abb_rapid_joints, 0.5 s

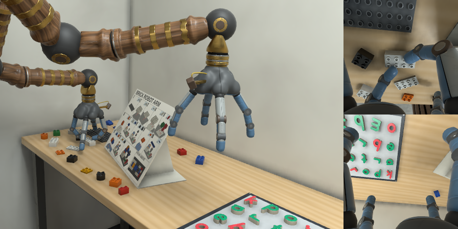R joints -73 50 77 95 -50 -103 -103, 631 26 269, 0 0 -100, 0 100 0, 195, tips 0 -110 179, 109 0 179, 0 109 179, -109 0 179. L joints -27 -33 66 99 30 -85 139, 208 646 22, 0 0 -100, 100 -7 0, 25, tips 0 22 163, 143 0 161, 0 -23 163, -140 0 163. Torso joints 583. Base. Camera 429 -851 540, 10 96 -25, 99 -9 5
T_ROB_R: MoveAbsJ [-72.8,50.4,77.1,95.2,-50.2,-103.0,-102.9], vmax, fine, tool0;
T_ROB_R: g_MoveTo 195.4;
T_ROB_R: Set_thumb [0.0,-109.6,178.9];
T_ROB_R: Set_index [109.4,0.0,179.0];
T_ROB_R: Set_middle [0.0,109.4,179.0];
T_ROB_R: Set_ring [-109.4,0.0,179.0];
T_ROB_L: MoveAbsJ [-26.9,-32.8,65.9,99.4,30.0,-85.1,138.5], vmax, fine, tool0;
T_ROB_L: g_MoveTo 25.3;
T_ROB_L: Set_thumb [0.0,22.1,163.1];
T_ROB_L: Set_index [142.5,0.0,160.7];
T_ROB_L: Set_middle [0.0,-22.8,162.8];
T_ROB_L: Set_ring [-139.6,0.0,163.0];
Set_torso [583.4];
Set_base [0.0,0.0,0.0];

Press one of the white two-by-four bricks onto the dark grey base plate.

T_ROB_R: MoveAbsJ [-72.8,50.4,77.1,95.1,-50.2,-103.0,-102.9], vmax, fine, tool0;
T_ROB_L: MoveAbsJ [-29.1,-32.6,69.0,100.7,30.4,-87.9,138.5], vmax, fine, tool0;
T_ROB_L: g_MoveTo 10.3;
T_ROB_L: Set_thumb [0.0,20.9,162.1];
T_ROB_L: Set_index [135.3,0.0,166.0];
T_ROB_L: Set_middle [0.0,-20.3,161.9];
T_ROB_L: Set_ring [-134.7,0.0,166.4];
Set_base [-0.1,0.0,0.0];
